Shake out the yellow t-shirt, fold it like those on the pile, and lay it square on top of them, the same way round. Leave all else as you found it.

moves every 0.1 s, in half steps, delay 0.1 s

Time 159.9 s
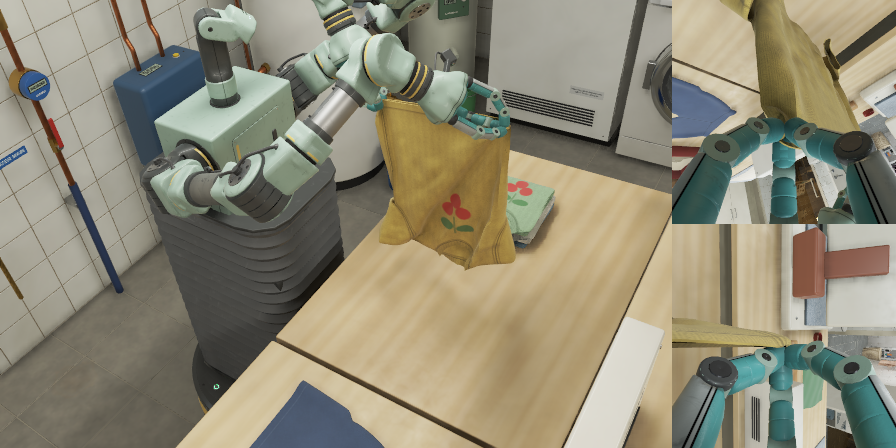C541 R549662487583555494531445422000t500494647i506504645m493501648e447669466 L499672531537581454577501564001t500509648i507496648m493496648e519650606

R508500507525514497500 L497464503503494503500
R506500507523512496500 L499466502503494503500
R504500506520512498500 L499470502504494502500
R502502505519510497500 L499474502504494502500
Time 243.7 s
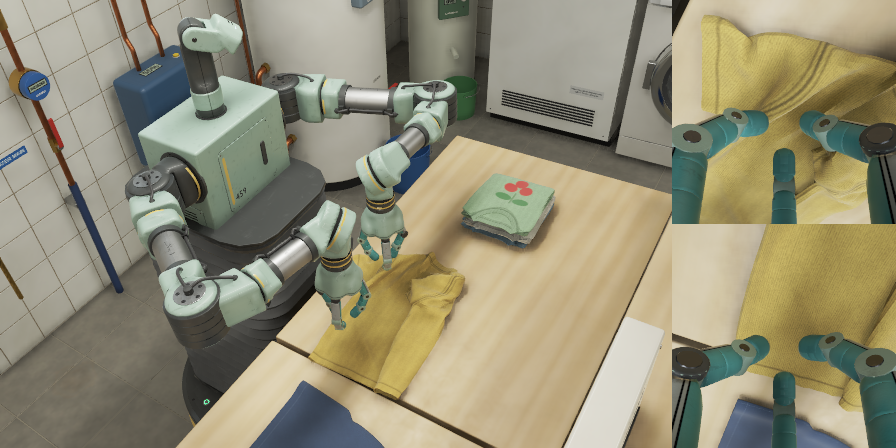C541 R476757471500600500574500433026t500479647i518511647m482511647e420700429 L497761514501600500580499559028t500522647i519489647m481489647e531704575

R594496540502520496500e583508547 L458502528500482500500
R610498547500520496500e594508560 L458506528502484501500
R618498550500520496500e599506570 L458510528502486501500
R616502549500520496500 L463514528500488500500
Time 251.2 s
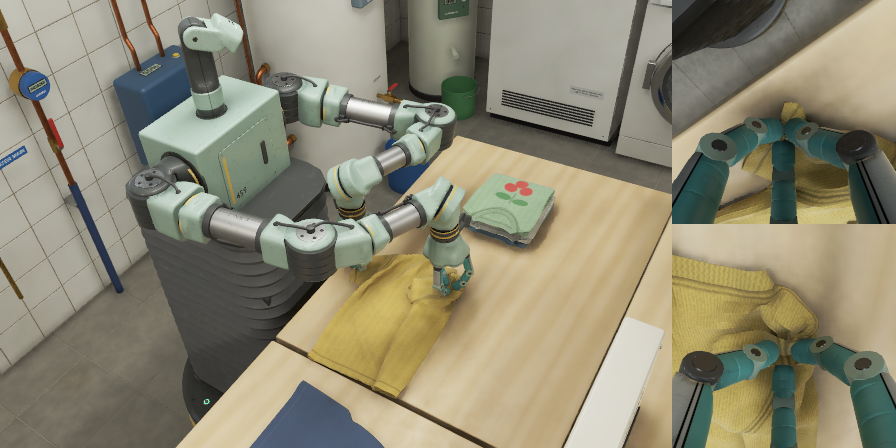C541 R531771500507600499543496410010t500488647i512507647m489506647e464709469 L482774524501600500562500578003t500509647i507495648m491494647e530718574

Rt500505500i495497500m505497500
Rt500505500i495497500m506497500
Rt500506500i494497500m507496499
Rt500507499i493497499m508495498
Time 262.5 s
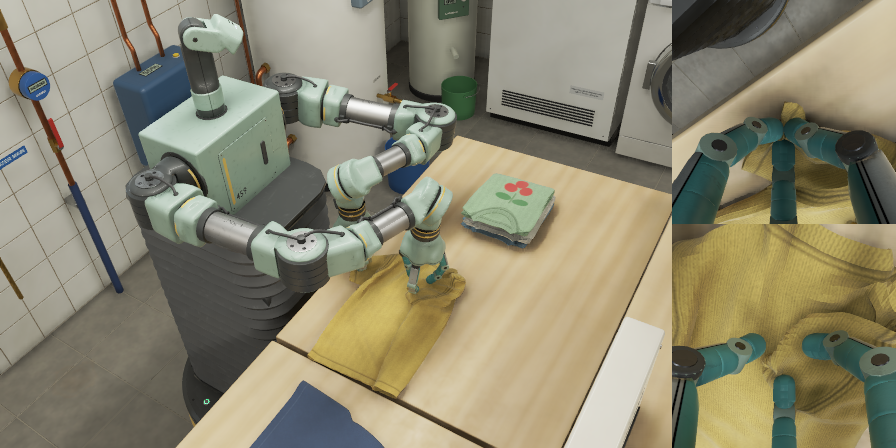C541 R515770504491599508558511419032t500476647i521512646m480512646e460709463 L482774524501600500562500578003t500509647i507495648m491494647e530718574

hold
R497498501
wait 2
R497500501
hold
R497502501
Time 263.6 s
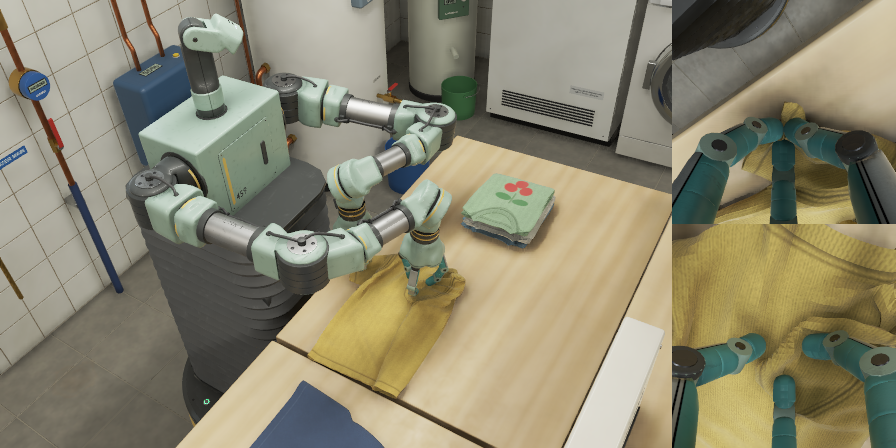C541 R515772504491599508558511419032t500476647i521512646m480512646e460710463 L482774524501600500562500578003t500509647i507495648m491494647e530718574

R497502501
R497502501
R496502498
hold
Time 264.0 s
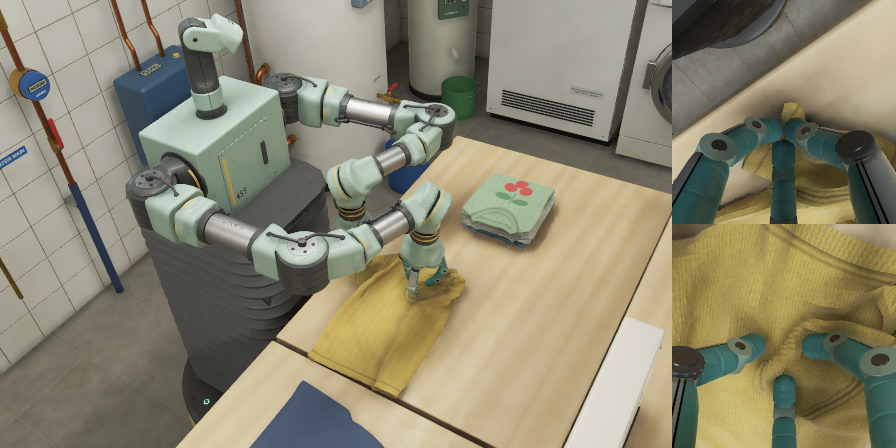C541 R515772504491599508558511419032t500476647i521512646m480512646e460711463 L482774524501600500562500578003t500509647i507495648m491494647e530718574

hold
R497498501
Ri500500501
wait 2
Rt500504500i496498500m503498500
Rt500505500i495497500
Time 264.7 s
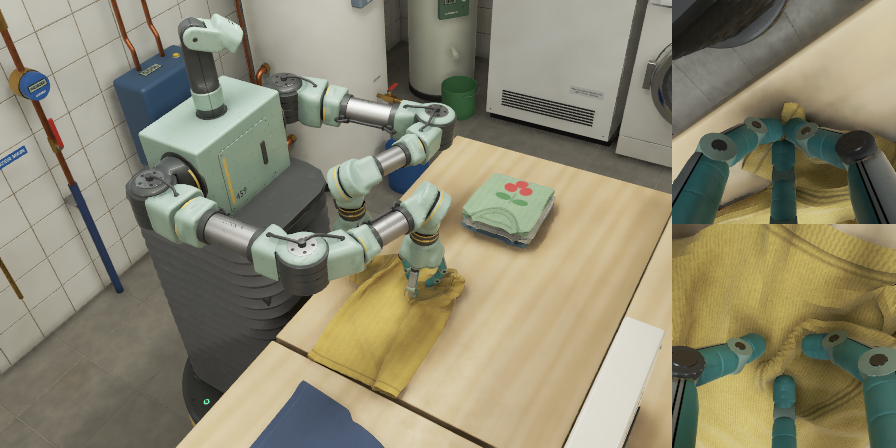C541 R515773504492599508558511419031t500476647i520512647m480512646e460711462 L482774524501600500562500578003t500509647i507495648m491494647e530718574

Rt500505500i495497500m504498500
Rt500505500i495497500m504498500
Rt500505500i495497500m504498500
Rt500505500i495497500m504497500
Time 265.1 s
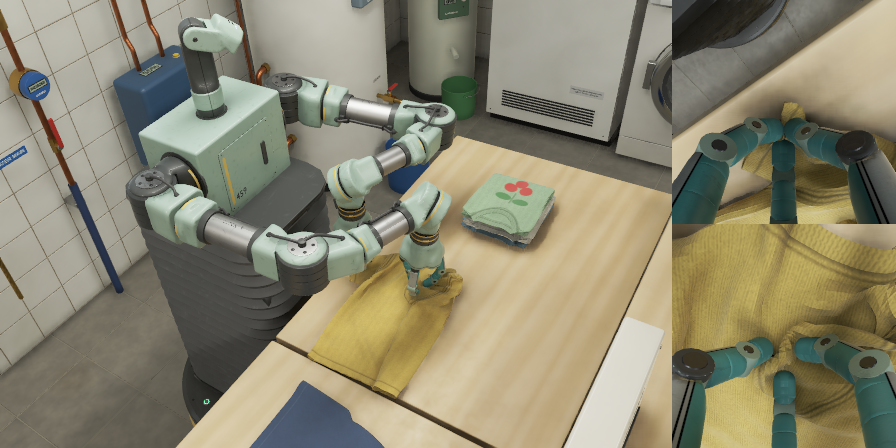C541 R515773504492599508558511419019t500483647i515508647m484510646e460711462 L482774524501600500562500578003t500509647i507495648m491494647e530718574

R498500499t500505500i495497500m504497500
Rt500505500i495497500m504497500
Rt500505500i494497500m505497500
Rt500505500i494497500m505497500
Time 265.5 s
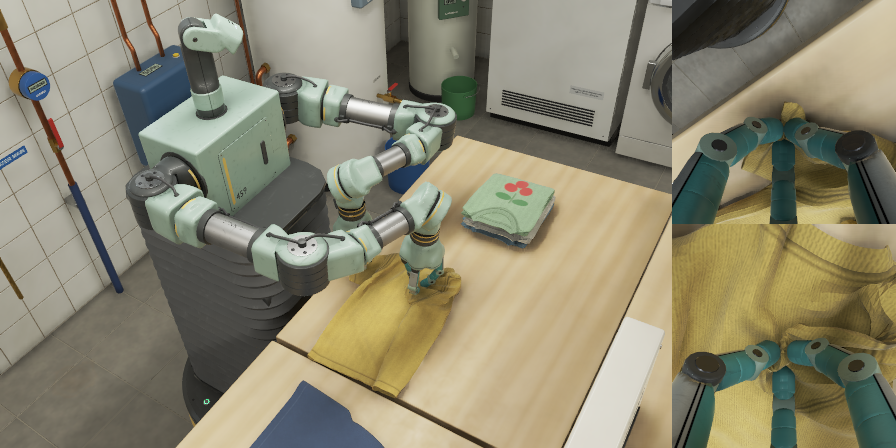C541 R515773504491599508558511419008t500489647i510505647m488507647e460711462 L482774524501600500562500578003t500509647i507495648m491494647e530718574

Rt500506500i494497499m505497500
Rt500507499i497499498m506497499
Rt500503499m507496499
Rm508496498
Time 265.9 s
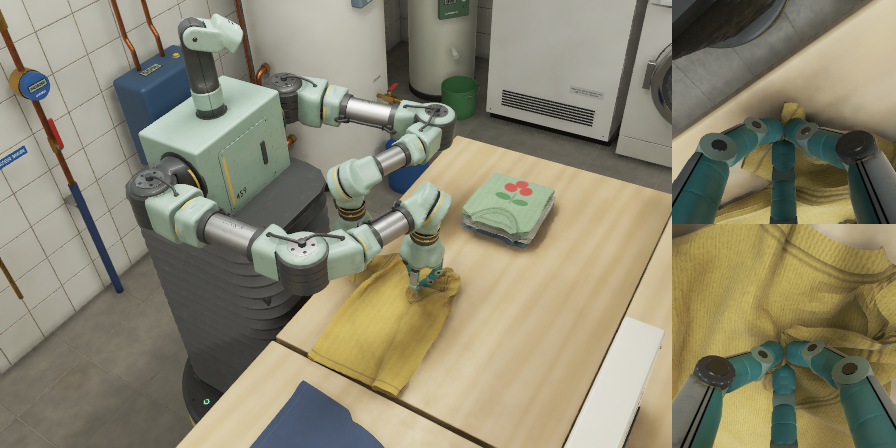C541 R515773504492599508558511419004t500491649i509505648m490506648e460711463 L482774524501600500562500578003t500509647i507495648m491494647e530718574

Rt500507497i492495497m507496496
Rt500511495i488493494m510494493
Rt500513494i485492492m513492491
Rt500513493
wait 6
R498494499t500515492i482489489m517490489
R500486500t500516491i481489488m518489488
R503476499499500497500
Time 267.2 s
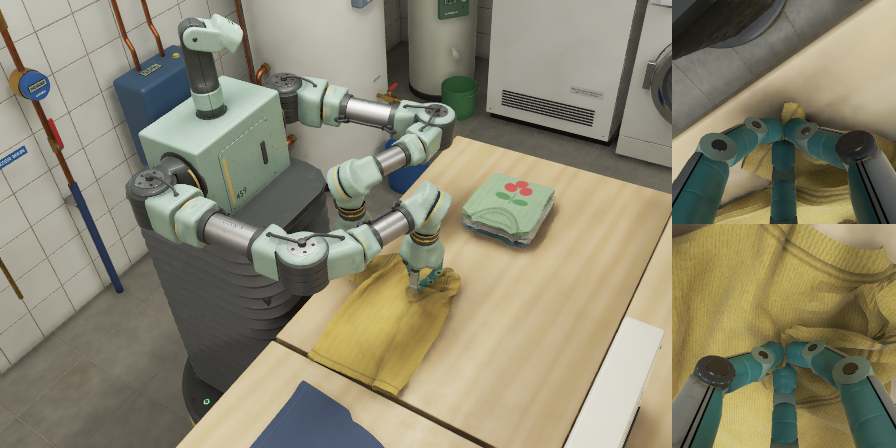C541 R515772504491599508558511419003t500491648i508505648m491506648e460711463 L482774524501600500562500578003t500509647i507495648m491494647e530718574

R505470498
R509464495497500497500
R509462493497500497500
R510460491497500497500
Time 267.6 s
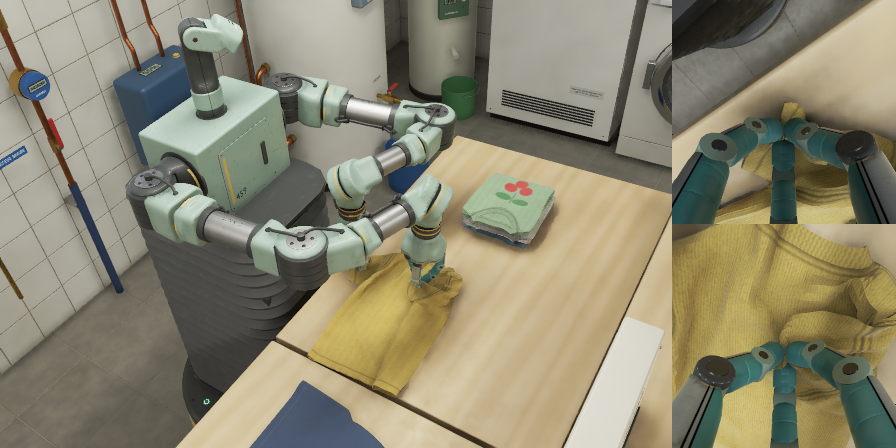C541 R516767503493600507558510419003t500491648i508505648m492506648e460708463 L482774524501600500562500578003t500509647i507495648m491494647e530718574

R510462491497502497500
R513460490496502494500
R515462489496500494500
R515464489495500496500
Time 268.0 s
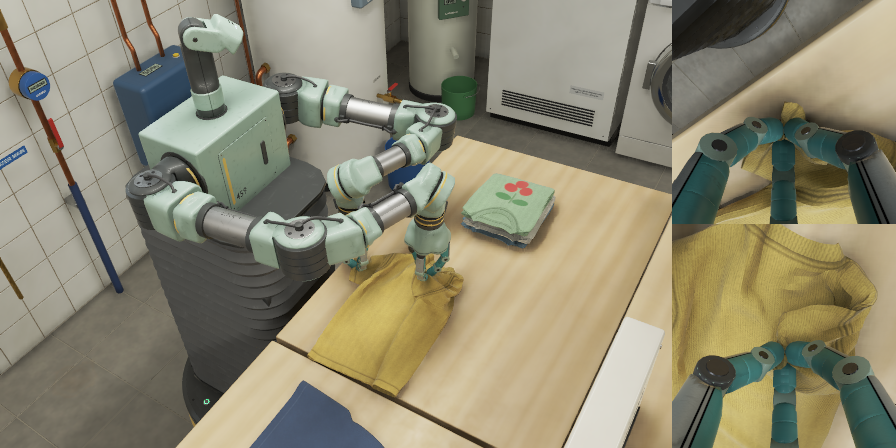C541 R519761502496600505558506419003t500492648i508505648m492506648e460703464 L482774524501600500562500578003t500509647i507495648m491494647e530718574

R517466490495500496500
R515470491495500496500
R513472490495500496500
R511476489497500497500
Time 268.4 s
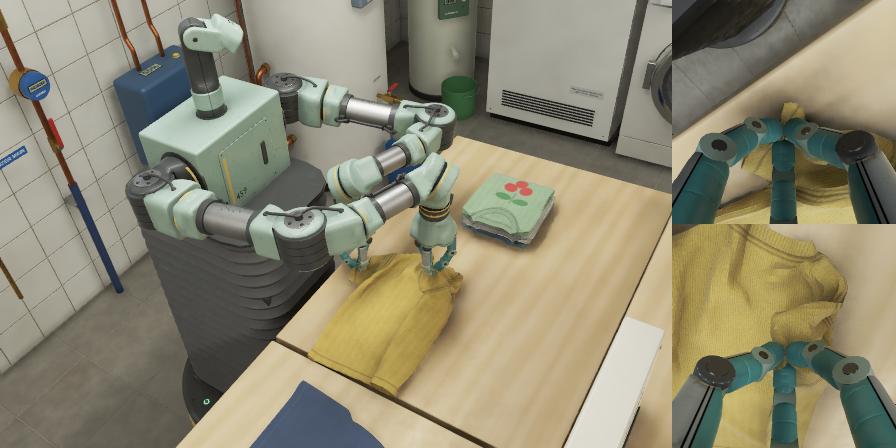C541 R522755499498600502558502418003t500492648i508505648m492506648e461698465 L482774524501600500562500578003t500509647i507495648m491494647e530718574

R510480491497500497500
R507486494
hold
hold
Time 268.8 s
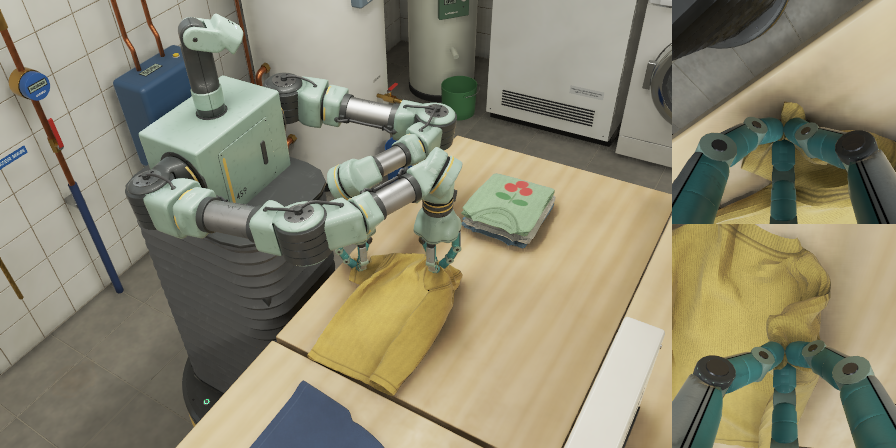C541 R524752498500600500558500418003t500492648i508505648m492506648e461696466 L482774524501600500562500578003t500509647i507495648m491494647e530718574

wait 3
R504498495499500497500
R511496489500500496500
R517496485499500493500
R520498482499500493500
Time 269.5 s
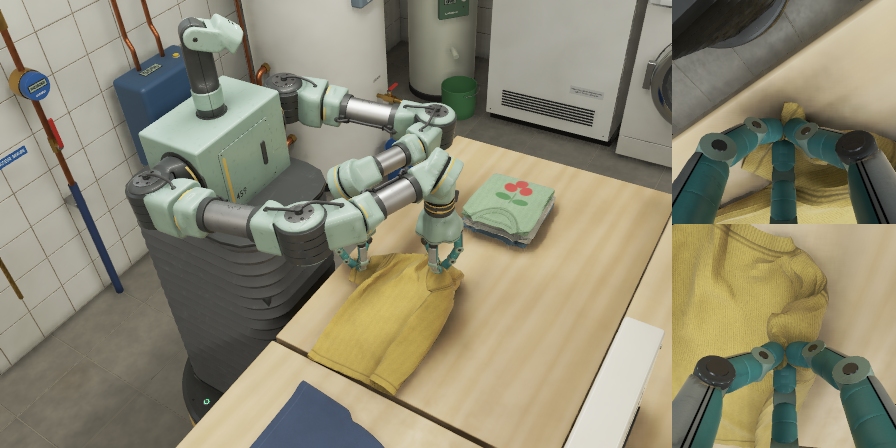C541 R526752497502600500558499418003t500492648i508505648m492506648e462697467 L482774524501600500562500578003t500509647i507495648m491494647e530718574

R522500483497500490500
R523500481497500490500
R525498480498500488500
R526498478498500488500
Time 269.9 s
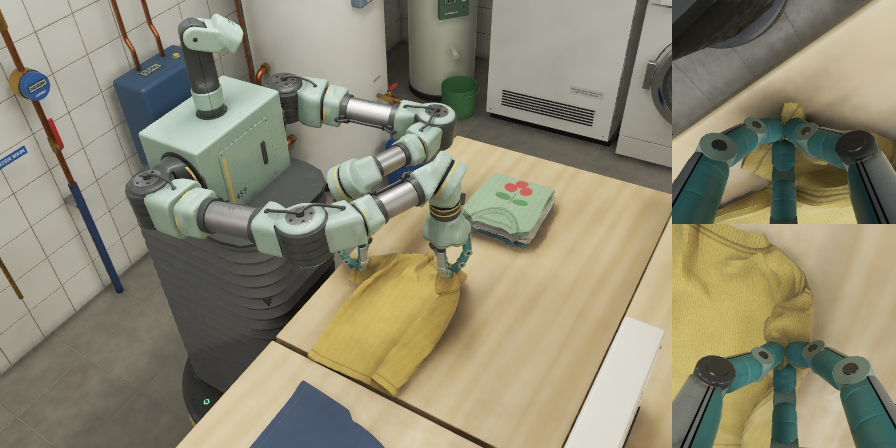C541 R531752494507600498558495418003t500492648i508505648m492506648e462698467 L482774524501600500562500578003t500509647i507495648m491494647e530718574

R529500477496500488500
R527500476496500488500
R529498477496500488500
R527500476496500488500
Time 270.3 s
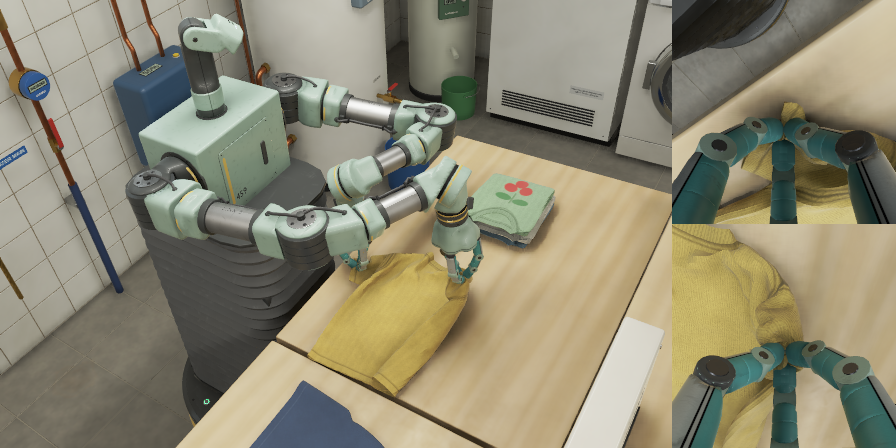C541 R536753490514599497557490419003t500492648i508505648m492506648e462699467 L482774524501600500562500578003t500509647i507495648m491494647e530718574

R529506477496500488500
R529514477496500488500
R529520477496500488500
R529526477496500488500
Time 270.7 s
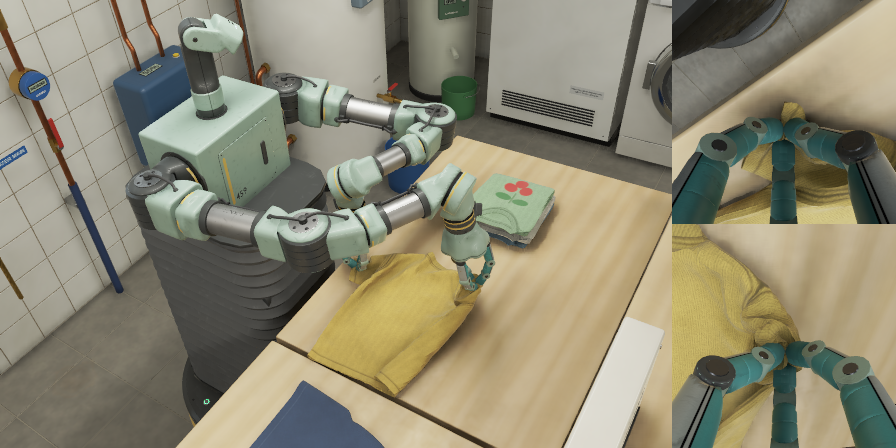C541 R542755485521598495556484419003t500492648i508505648m492506648e463702467 L482774524501600500562500578003t500509647i507495648m491494647e530718574

R526528478496500488500
R524532478498500488500
R521528480498500488500
R519526484497500490500
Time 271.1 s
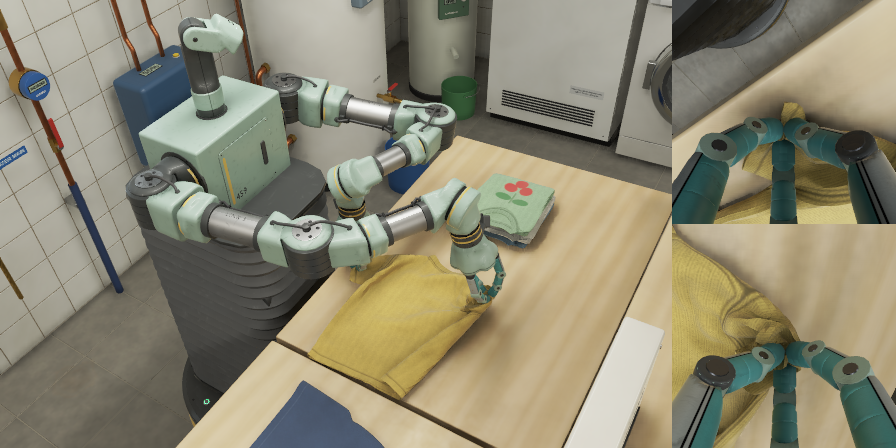C541 R548760481527596493555479419003t500492648i508505648m492506648e463706468 L482774524501600500562500578003t500509647i507495648m491494647e530718574

R517522485497500492500
R514522486497500492500
R510522487499500493500
R507522488499500493500
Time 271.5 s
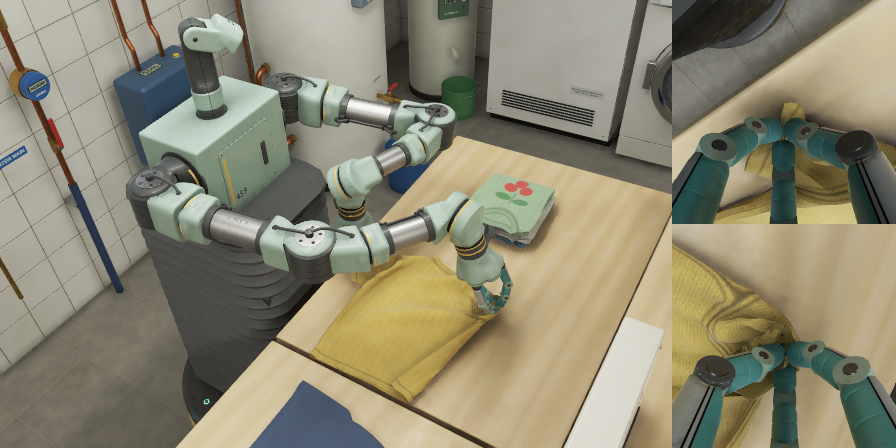C541 R551765479532594492554475420003t500492648i508505648m492506648e463710469 L482774524501600500562500578003t500509647i507495648m491494647e530718574

R506520490
R506518491500500496500
R502510494
hold
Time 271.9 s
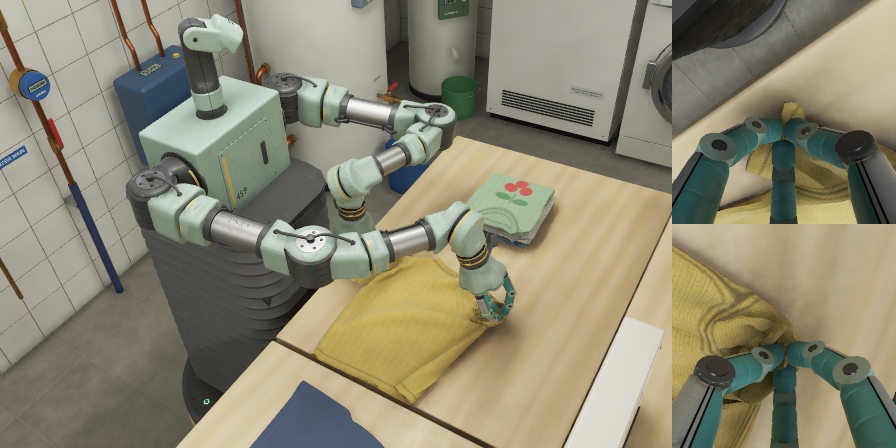C541 R553769477535593492553473420002t500492648i508505648m492506648e463714469 L482774524501600500562500578003t500509647i507495648m491494647e530718574

hold
hold
hold
hold
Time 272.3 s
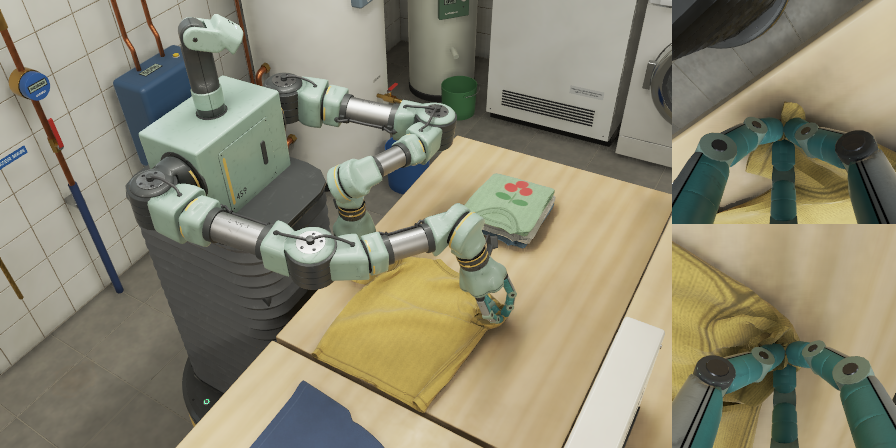C541 R553769476535593492553473420002t500492648i508505648m492506648e463714469 L482774524501600500562500578003t500509647i507495648m491494647e530718574

hold
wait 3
R497500503 L497500503
R497502507 L496498505
R497504512 L497494507
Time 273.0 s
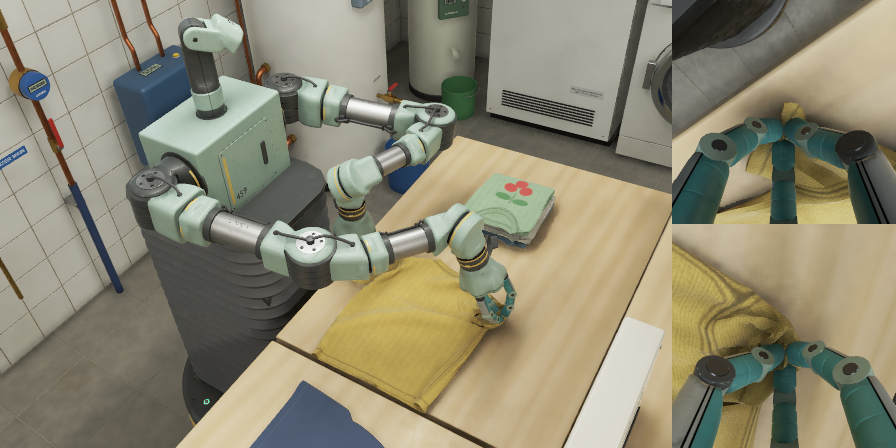C541 R553769476535593492553473420002t500492648i508505648m492506648e463714469 L482774524501600500562500578003t500509647i507495648m491494647e530718574

R497504512 L496492509
R497502514 L497492512
R497502514 L497494512
R496500516 L499496513
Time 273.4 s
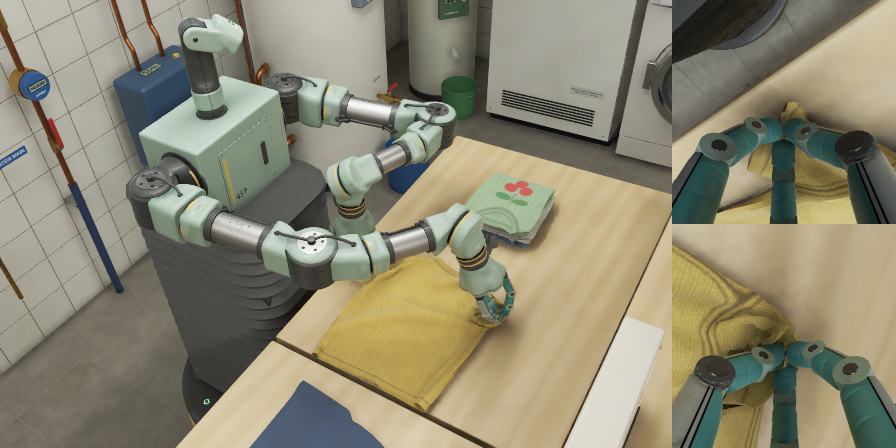C541 R553771478535593492553473420003t500492648i508505648m492506648e463714469 L482773526501600500562500578003t500509647i507495648m491494647e530717575

R498500516 L500498515
R500500517 L501498518
R500500517 L501498518
R500498517 L501498518
